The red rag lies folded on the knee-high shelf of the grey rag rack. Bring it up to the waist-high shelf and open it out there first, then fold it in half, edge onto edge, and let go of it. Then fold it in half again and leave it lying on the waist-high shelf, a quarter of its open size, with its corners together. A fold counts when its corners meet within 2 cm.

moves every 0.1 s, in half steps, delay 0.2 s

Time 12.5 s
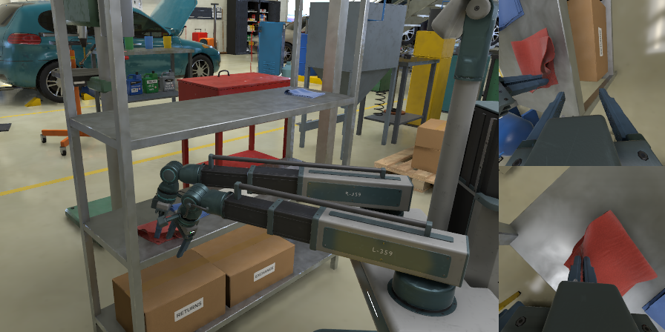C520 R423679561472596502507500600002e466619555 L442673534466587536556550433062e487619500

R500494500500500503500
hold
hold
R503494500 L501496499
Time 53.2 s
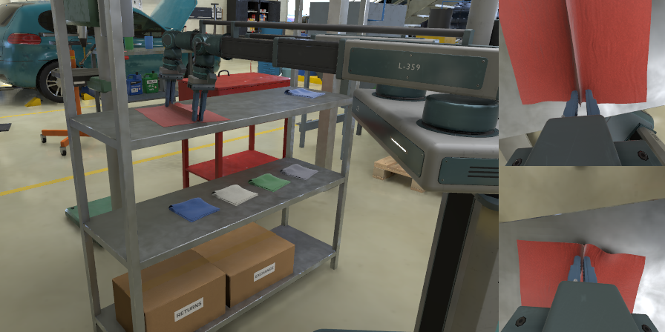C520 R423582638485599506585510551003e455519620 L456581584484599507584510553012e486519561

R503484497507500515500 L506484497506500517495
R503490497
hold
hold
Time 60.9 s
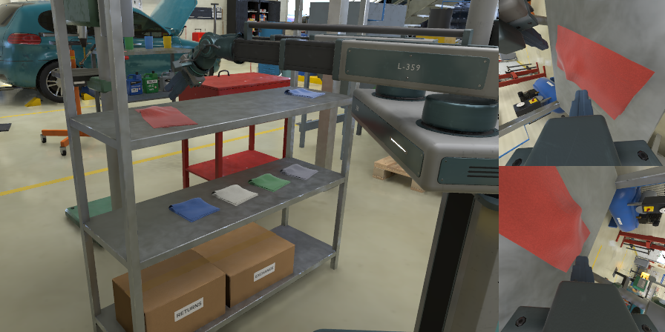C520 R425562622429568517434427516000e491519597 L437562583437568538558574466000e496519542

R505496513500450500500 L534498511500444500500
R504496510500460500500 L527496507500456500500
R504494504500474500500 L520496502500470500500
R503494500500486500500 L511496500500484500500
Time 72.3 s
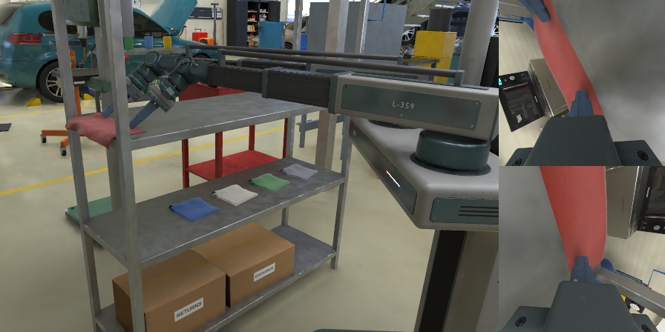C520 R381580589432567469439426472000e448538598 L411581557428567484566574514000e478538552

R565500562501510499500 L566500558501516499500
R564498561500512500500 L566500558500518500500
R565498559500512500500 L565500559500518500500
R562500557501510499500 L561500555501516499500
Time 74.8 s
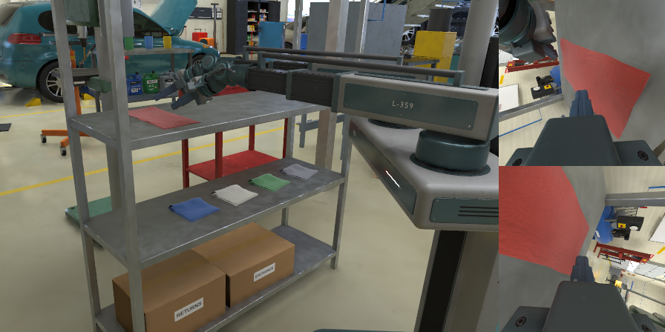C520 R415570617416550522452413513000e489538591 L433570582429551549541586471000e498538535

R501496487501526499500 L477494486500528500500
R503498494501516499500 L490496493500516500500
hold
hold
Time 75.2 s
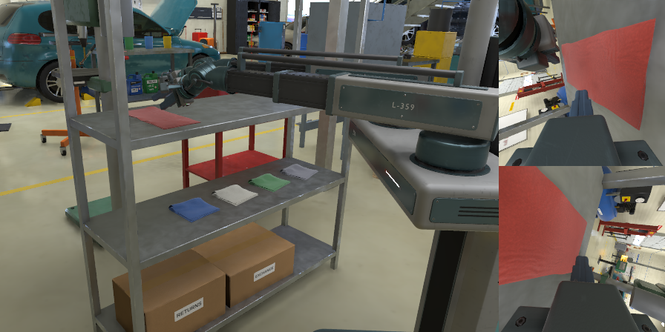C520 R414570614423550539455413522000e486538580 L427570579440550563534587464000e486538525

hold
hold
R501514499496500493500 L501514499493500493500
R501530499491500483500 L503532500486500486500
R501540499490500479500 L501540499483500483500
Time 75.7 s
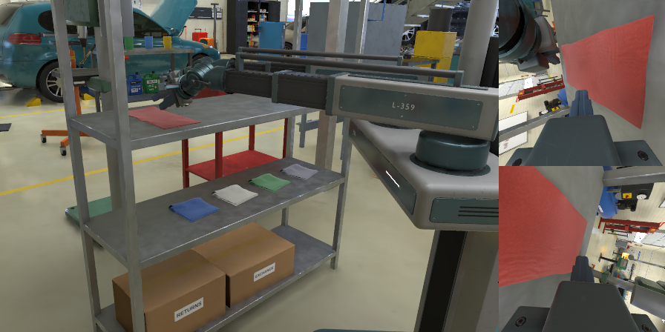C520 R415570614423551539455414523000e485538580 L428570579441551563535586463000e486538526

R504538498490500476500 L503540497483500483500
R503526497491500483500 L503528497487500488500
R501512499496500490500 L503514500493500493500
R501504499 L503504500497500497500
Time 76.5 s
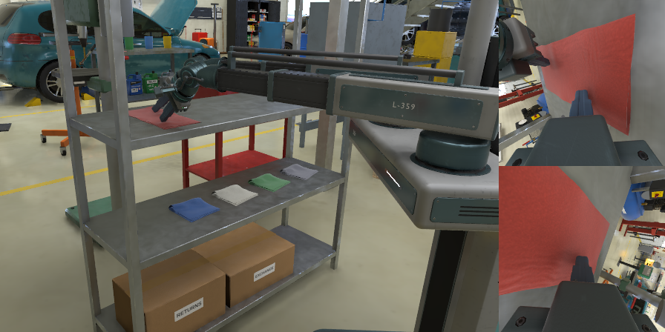C520 R414580615434567534440426530000e479538583 L428580579449567554546574451000e481538531

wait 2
R510500487 L510500487
R519500474 L516500474
R527500460 L526500461
R532500453499500499500 L532500453
R534500447 L536500445
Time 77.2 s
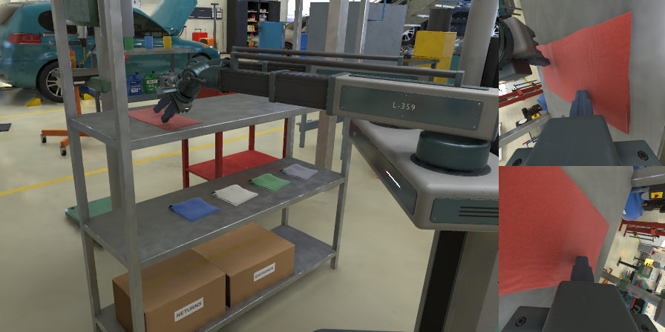C520 R418580610434567534440426530000e482538579 L431580574449567554546574451000e484538526

R534500447 L533500446
R526500458 L526500458
R518500473 L518500473
R510500487 L508500486
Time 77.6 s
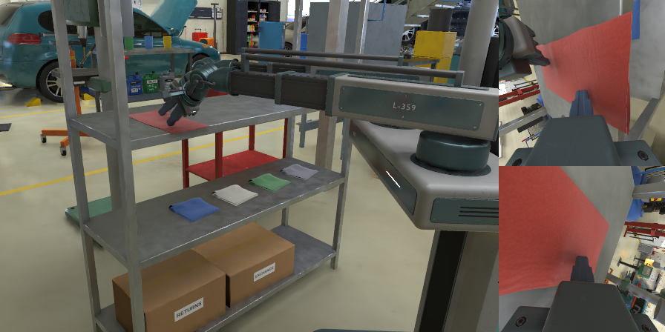C520 R424580600434567534440426530000e489538570 L437580564449567554546574451000e491538517

hold
hold
hold
hold
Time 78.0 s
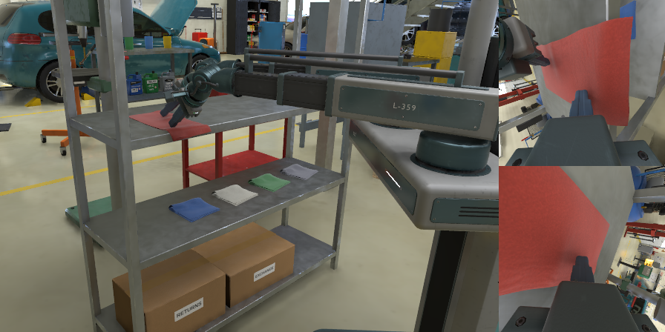C520 R425580599434567534440426530000e490538569 L438580563449567554546574451000e492538515

hold
R500498497 L500498497
R500490497502500504500 L500490497503500503500
R500480497503498511500 L500480497507500507500
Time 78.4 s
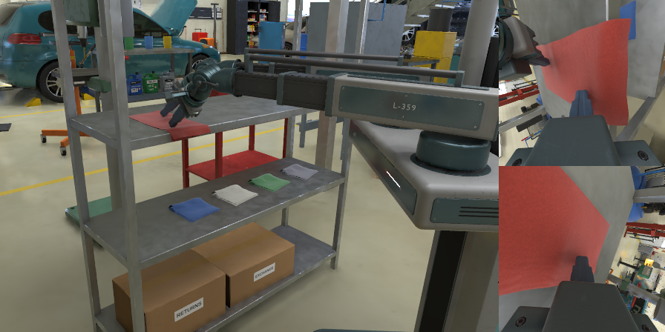C520 R425580599434567534440426530000e490538569 L438580563449567554546574451000e492538515

R504468496507500515500 L503468497513500512500
R511458494512504520500 L504458496516500515500
R535458478513512518500 L503458489516500515500
R564462459512520517525 L500460480514500514525
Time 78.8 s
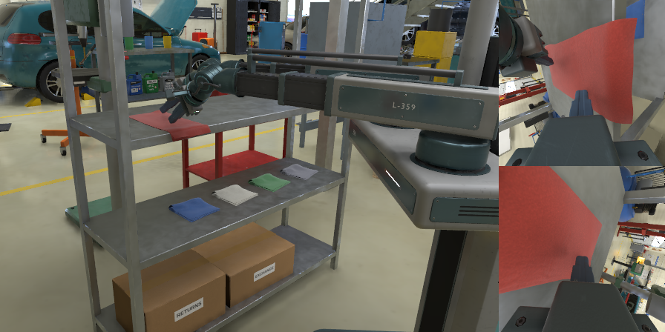C520 R426575598428558537448419527000e494538566 L438575562444558559540581457000e495538512

R586468442509524514500 L501466473512500511500
R596474431506528511540 L501474470510500510540
R593482429503528508540 L501482470506500506540
R586488430503526506540 L502488472504500504540
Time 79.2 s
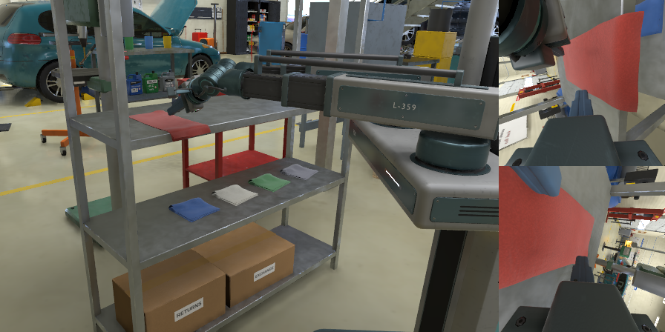C520 R442569586431548553461412529000e510538548 L438568557440548564533588465009e498538505

R579490435501520501540 L508492472501500501537
R571502441499514499540 L515502470497500497538
R560540446484508485538 L529540464484500485500
R549576452470502471500 L540574458470500471500
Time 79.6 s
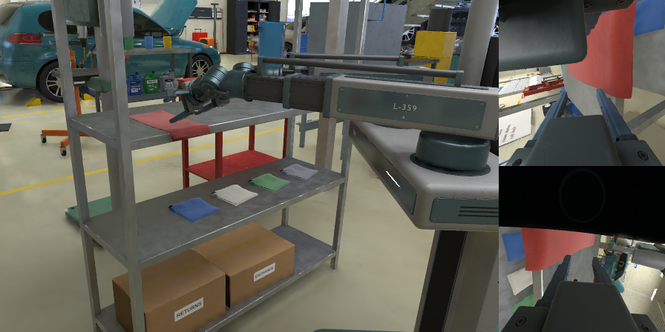C520 R459567572439547564468412533052e523538531 L439568551440547564532588466067e500538499

R533570463470500471500 L535568461471498472500
R525548474478500479500 L525546471480498481500
R515524484488500489500 L515522484488500489500
L507506496
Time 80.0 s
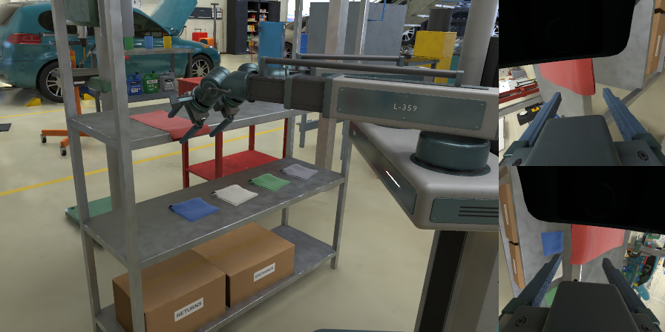C520 R467581564450568553453427550076e524538530 L446581543450568553547573451076e501538498

hold
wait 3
L501498501
R501498501
L501496501
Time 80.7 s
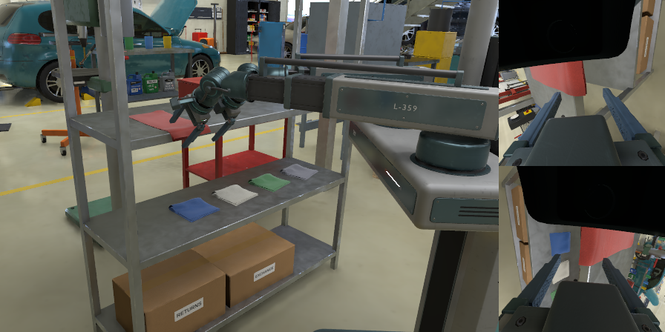C520 R468582563451570552452429551076e523538530 L447582543451570552548572449076e500538499

hold
hold
R495496509 L495498509
R485498519 L485498519
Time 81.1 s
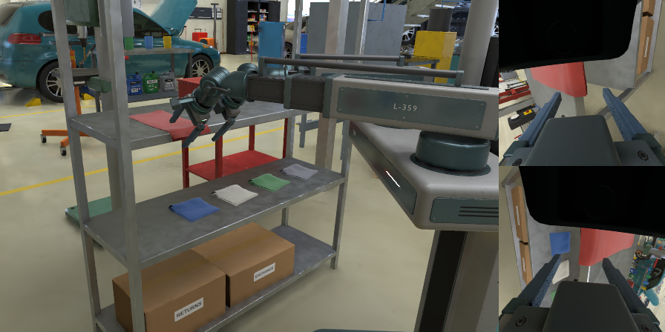C520 R468582563451570552452429551076e523538530 L446582543451570552548572449076e500538499

R474498527 L475498526
R471498530 L471496530
R476498525 L475496526
R485496519 L483496517
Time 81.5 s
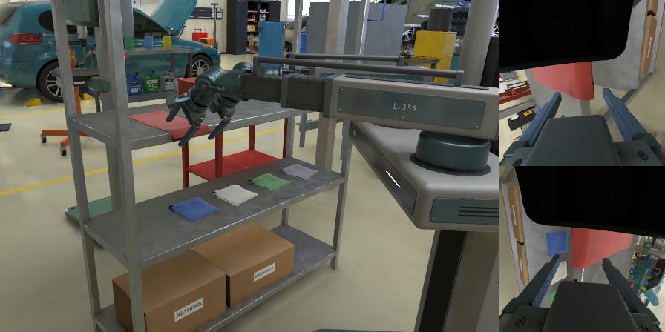C520 R463582569451570552452429551076e518538534 L441582549451570552548571449076e495538504

R493496510 L492496509
R499496504
hold
hold
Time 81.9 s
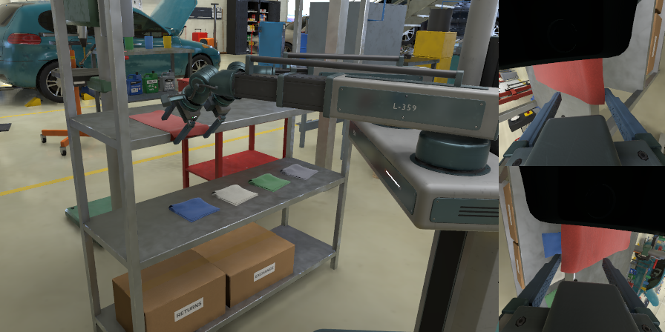C520 R460582572451570552452429551076e516538537 L439582552451570552548571449076e492538507

hold
R501498499
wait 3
R506498494500500500500 L506498494
R508498491500500500504 L508498491500500500504
R510500490499500499500 L510500490499500499500
R511502491497500497500 L508502491497500497500
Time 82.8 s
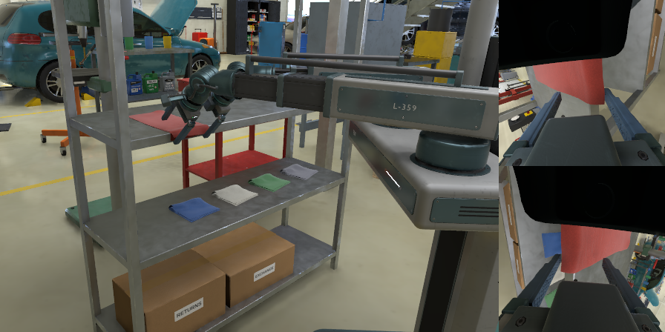C520 R460582571451570552452429551076e516538536 L439582551451570552548571449076e493538506

R507506496496500496500 L506506494496500496500
R501506499496500496500 L501506499496500496500
R496502504 L497502506
R492498509 L493498510
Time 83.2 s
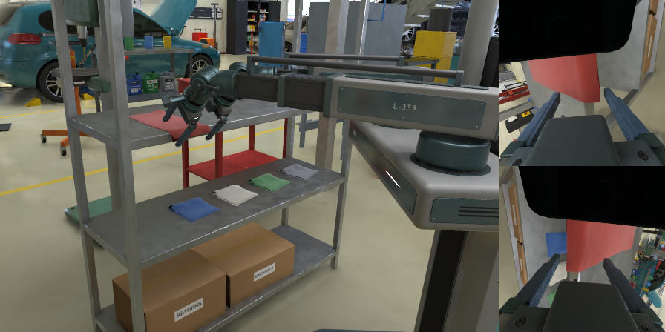C520 R462584570453572550450431553080e516538536 L440584550453572550550569447080e493538506

R492498509 L493498510
R493498507 L493498507
hold
R501496501
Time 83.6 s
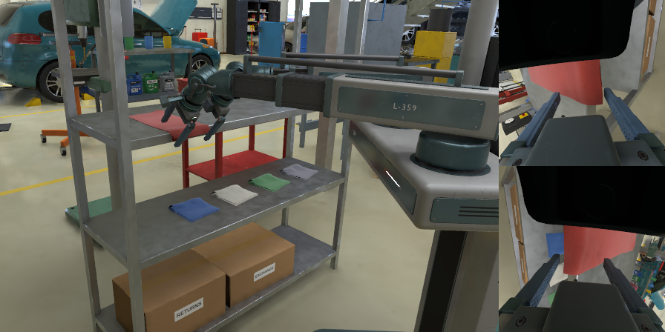C520 R460584572453573550450432553080e514538538 L439584552453573550550568447080e491538508

L503496500
hold
R501496499
R501488499504500504500 L501486499504500504500
R501476499510500510494 L503476500510500510494
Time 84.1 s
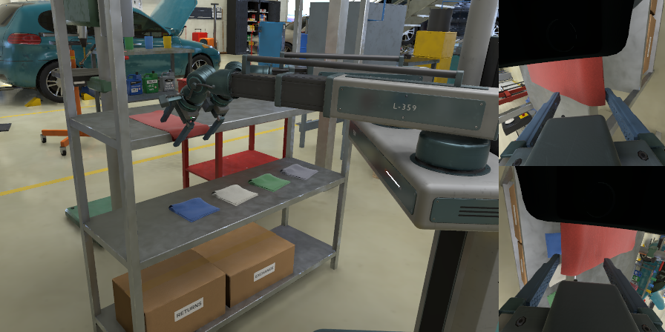C520 R460584572453573550450432553080e514538538 L438584552453573550550568447080e490538508

R506470497513500512500 L504470498513500512500
R506470497512500511482 L504470496513500512482
R504478496509500508500 L504478496
R504488496503500503482 L506490494503500503475
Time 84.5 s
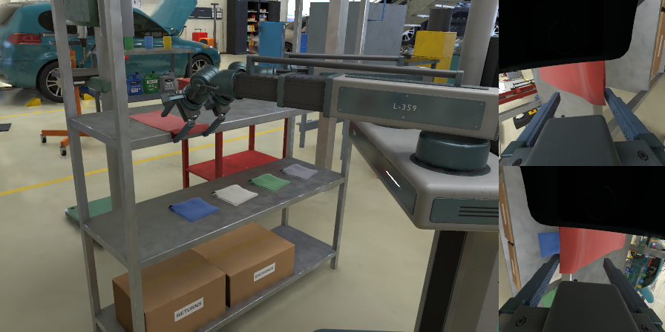C520 R460579572448565556455424547067e517538535 L439579552448565556545576453074e494538505

R507498496 L506498494
R508502494499500499487 L507502493499500499487
R508504491497500497500 L508504491497500497500
R508504491496500496486 L508504491497500497485
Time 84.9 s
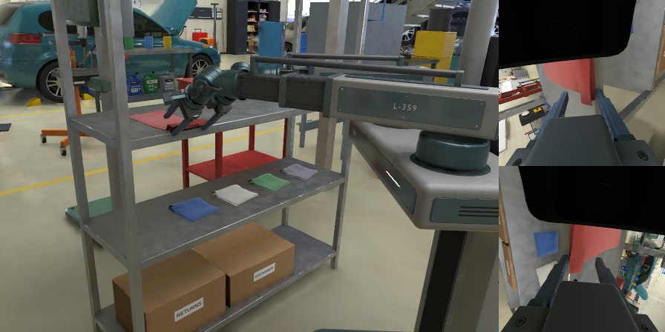C520 R461578571448564556456423546036e519538534 L439579551448564556544577454037e495538504

R508504491 L508504494497500497500
R508504494497500497490 L508504494497500497490
R508504494497500497490 L510504493496500499490
R508504491497500497487 L508504491496500499487
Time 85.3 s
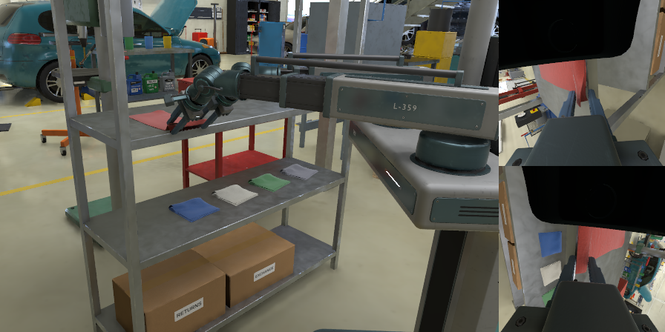C520 R462580569449567555454425548013e519538534 L441580549449567555546575452013e496538503

R510502490 L508502491497500497500
R510504490497500497500 L510504490
R507508493496500496500
L503504497499500499500
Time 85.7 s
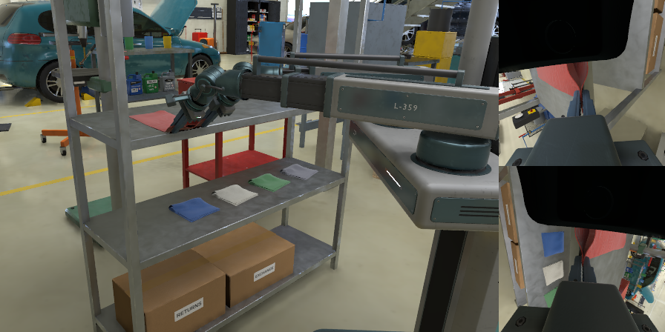C520 R464580568449567554454426549002e520538533 L442581548450568553546573450003e497538502

R503508497 L501504499
hold
hold
R503504497500500497500 L501500499500500500500
R506500494501500499500 L504494496501500501500
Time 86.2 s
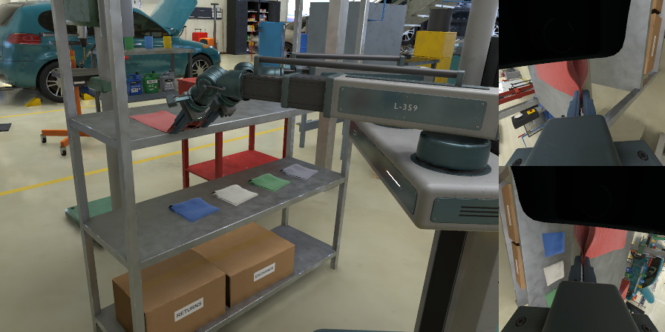C520 R464580567449567554454426549002e521538533 L443581547450568553547573450003e497538502

R512498487 L512494487501500501500
R524504478497500497500 L522500477499500499500
R540528461486500486500 L540528458486500486500
R555554442471500472500 L557556441471500472500
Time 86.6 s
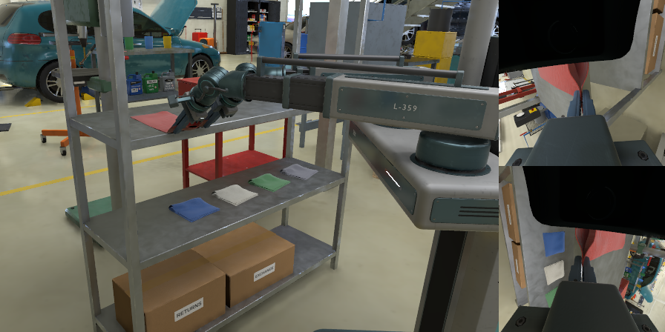C520 R467581565450568554454426549002e523538530 L445580545449567554546574451003e500538499

R569570428461500463500 L569570428461500463500
R580570419454500456500 L579570418454500456500
R590560409452500454500 L589560408451500453500
R591544405452500454500 L591544405451500456500
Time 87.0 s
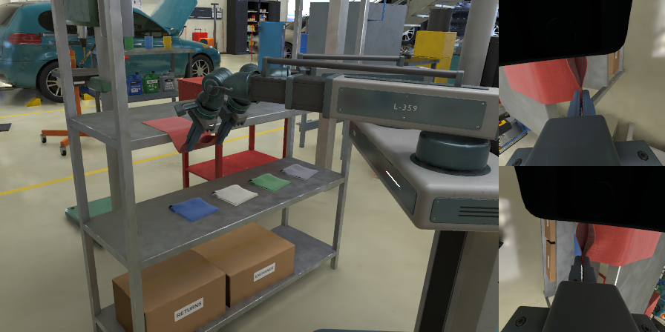C520 R481594550469589533439455565002e525538529 L459594530469589533561545435003e502538497

R571522426464500465500 L571522426463500467500
R542508457478500479500 L542508457478500479500
hold
R499498504500500500500 L499496501500500500500
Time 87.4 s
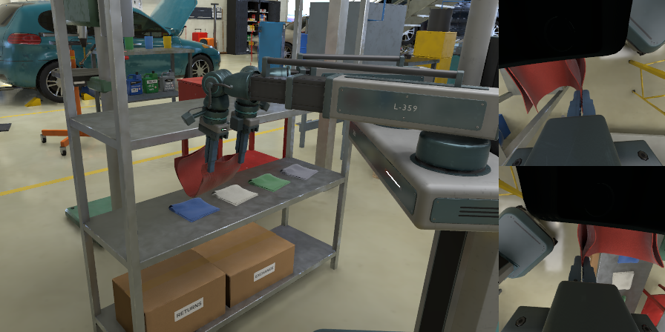C520 R495600534493599508432489572002e525538529 L474601514492599508568511427003e502538498

R477492527512500511500 L477492527512500511500
R454484550525500524500 L453484552525500524500
R431470572536500535500 L431470575536500535500
R417454587543500542500 L418452588543500542500
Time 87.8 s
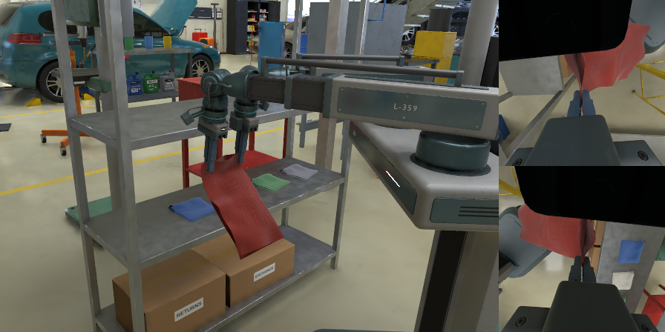C520 R490599540485598516433478571002e524538530 L469599520485598516567522429003e501538498

R418440585543500542500 L420440587545500543500
R427430577540500542500 L428430578542500540500
R434422569539500540500 L436422569540500539500
R439414564540500539500 L442414566540502539500
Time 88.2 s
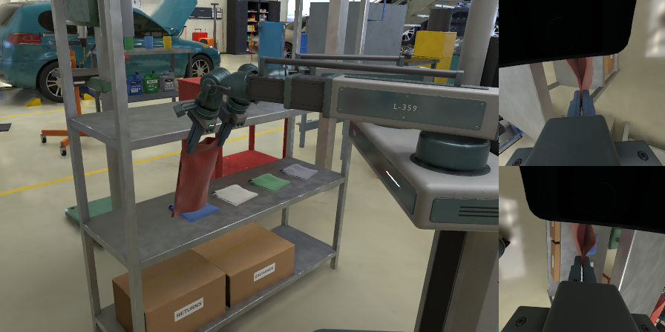C520 R473589558459580543445440559002e524538530 L451588538459580543555560442003e500538499

R445408558539500537500 L446408559539502537500
R447402555539500537500 L449402556539500537500
R449398553539500537500 L449396556540500536500
R449400556536500535500 L450400555537500533500
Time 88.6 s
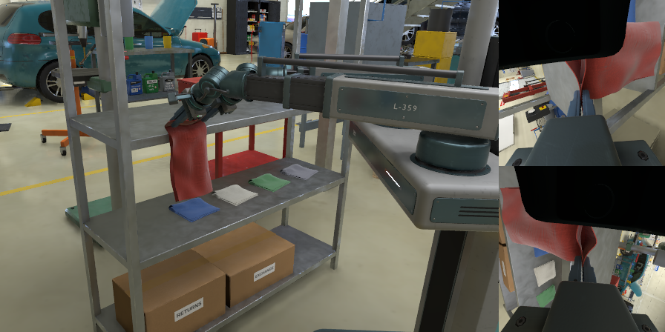C520 R460570571441551563465414537002e522538531 L439570551441551563535586462003e499538500

R446424559526500525500 L446424556526500525500
R440450562516500515500 L442450563516500515500
R434472569509500508500 L435472571509500508500
R431484575 L431484575504500504500
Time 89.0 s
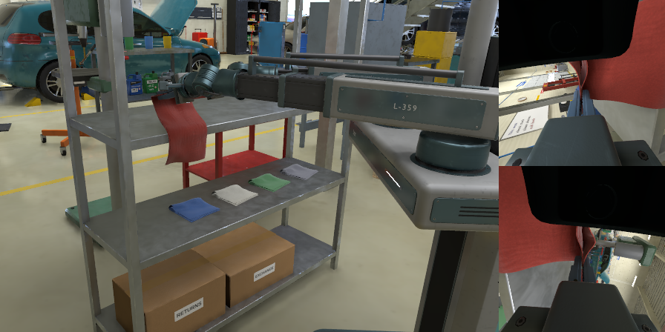C520 R448555584434527570481404519002e514538538 L427555564434527570518596480003e491538508

R429492576 L428492578
R429494576 L428494575
R431496572 L432496574500500500500
R435498568 L438498571
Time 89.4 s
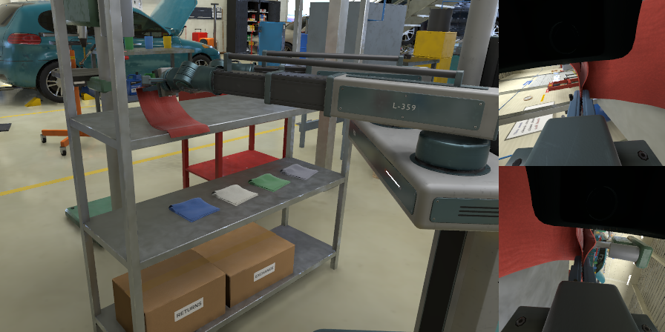C520 R432554601434525571483403518002e498538552 L411554581434525571517597482003e475538524

R450498552499500499500 L452500553499500499500
R468498536 L467500535
R486496514 L486496514
hold
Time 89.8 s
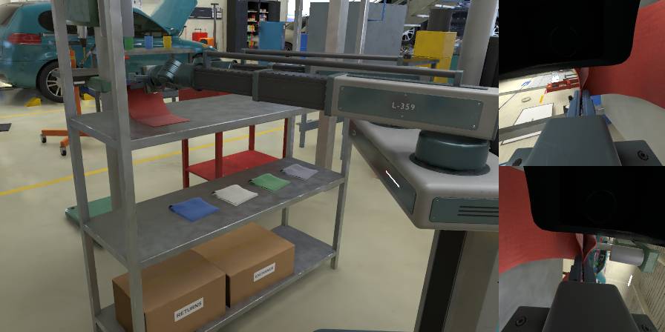C520 R421555614434526570482403519002e486538562 L399555594434526570518597481003e463538536

hold
hold
hold
hold
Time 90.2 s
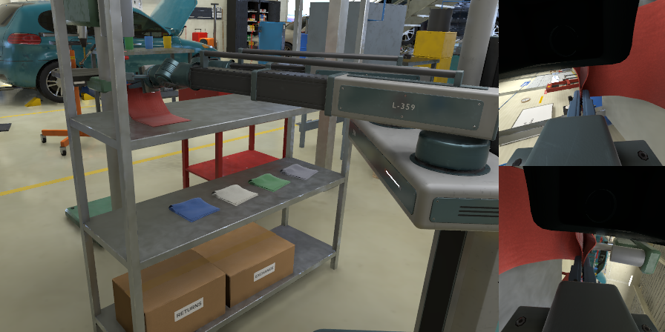C520 R420555614434526570482403519002e486538563 L399555594434526570518597481003e462538536

hold
R501494496
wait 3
R514498488 L512498487500500500500
R526502475499500499500 L525502474499500499500
R540512458494500494500 L539510457496500496500
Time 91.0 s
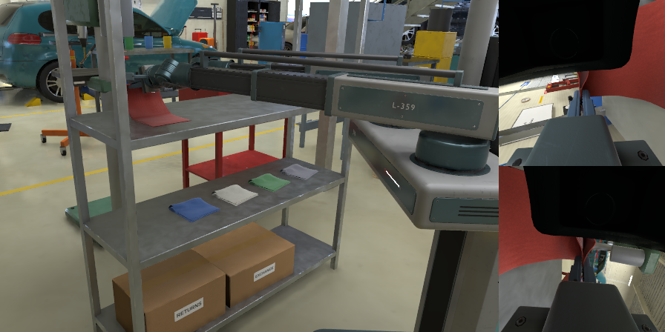C520 R421555613434526570482404519002e486538562 L399555593434526570518596481003e463538535

R550524448490500490500 L548522447491500492500
R554536444486500486500 L554536444486500486500
R554546444483500483500 L554548444481500482500
R551554447480500481500 L548554447478500479500
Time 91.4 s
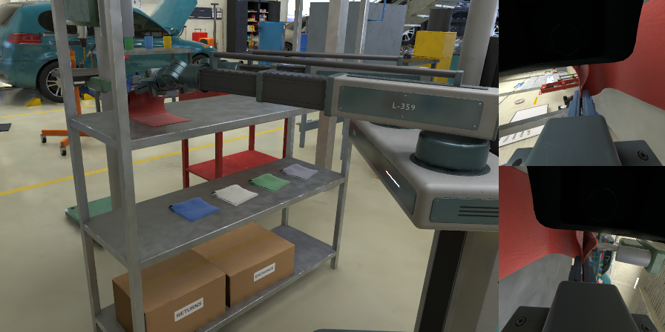C520 R430561603436535568475406526002e495538554 L409560583436535568524594474003e472538527

R546556452478500479500 L544554451478500479500
R535546464481500482500 L536546462481500482500
R525532474486500486500 L525532474486500486500
R514518486 L512516487
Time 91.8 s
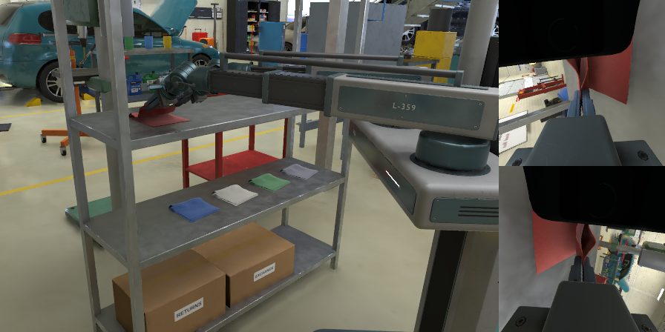C520 R440572593442553562463415539002e501538549 L418572573442553562537585461003e477538521

L504504496496500499500
hold
R501496501500500500500 L503496500
hold
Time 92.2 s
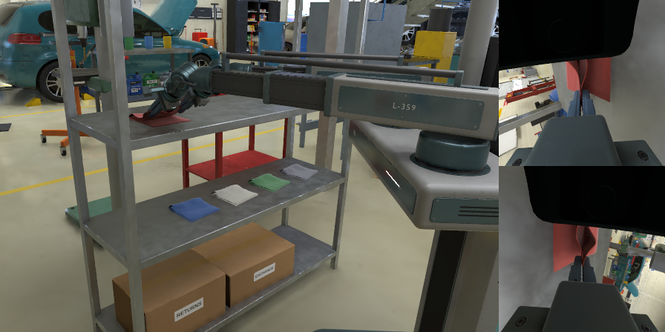C520 R441574591444557560460418542002e501538549 L420574571444557560539582458003e477538521

R501496499
hold
L501496501
hold
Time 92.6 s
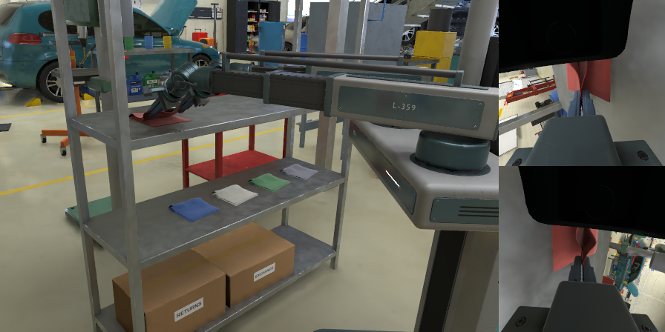C520 R441574591444557560460418541002e501538549 L420574571444557560539582458003e478538521

hold
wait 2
R507500496499500499500 L508500494499500499500
R511504491497500497500 L513504490497500497500
R513506490496500496500 L513504490496500496500
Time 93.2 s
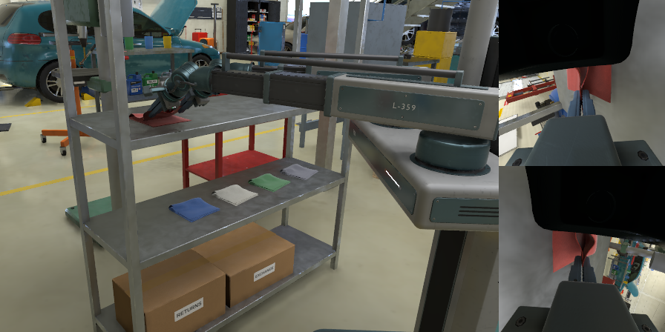C520 R441574591444558559460418542002e501538549 L420574571444558559539582458003e478538521

R511504491 L510504490
R508502494499500499500 L507502493
L504500496
hold
